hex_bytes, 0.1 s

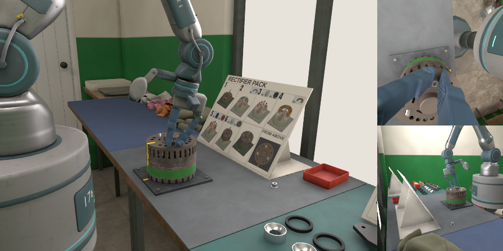R -47 268 779, -26 97 -2, -96 -26 -8, 12. Camera 399, 0 27 96, 100 0 0

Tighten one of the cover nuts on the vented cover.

7FC80B8037FE7C88D4E65
